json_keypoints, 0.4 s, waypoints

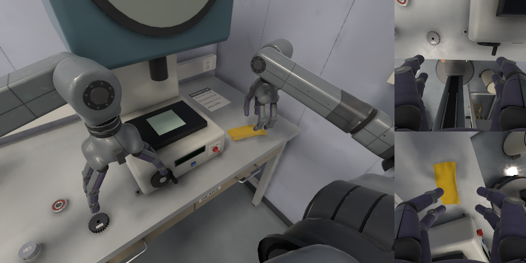R 483 -600 924, 4 -2 -100, -92 40 -5, 70, tips 22 -44 176, 22 45 176, -22 45 176, -22 -45 176. L 448 -69 992, 0 0 -100, 0 -100 0, 151, tips 22 88 176, 22 -88 176, -22 -88 176, -22 88 176. Camera 118 -48 1416, 60 -43 -67, -58 -82 0
{"right": {"points": [477.6, -597.4, 1043.8, 524.3, -617.6, 926.1, 441.5, -581.5, 921.8], "thumb": [22.1, -44.4, 176.0], "index": [22.1, 45.3, 175.9], "middle": [-22.1, 45.0, 175.9], "ring": [-22.1, -44.7, 176.1]}, "left": {"points": [447.7, -68.5, 1112.4, 447.7, -154.2, 992.4, 447.6, 17.1, 992.4], "thumb": [22.1, 87.6, 175.9], "index": [22.1, -87.6, 175.9], "middle": [-22.1, -87.6, 175.9], "ring": [-22.1, 87.7, 175.9]}}

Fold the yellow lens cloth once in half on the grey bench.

{"right": {"points": [480.5, -599.3, 1071.1, 521.9, -617.5, 951.1, 439.0, -581.3, 951.1], "middle": [-22.1, 44.6, 175.9], "ring": [-22.1, -44.1, 175.9]}, "left": {"points": [447.6, -68.7, 1112.4, 447.6, -154.4, 992.4, 447.6, 16.9, 992.4]}}
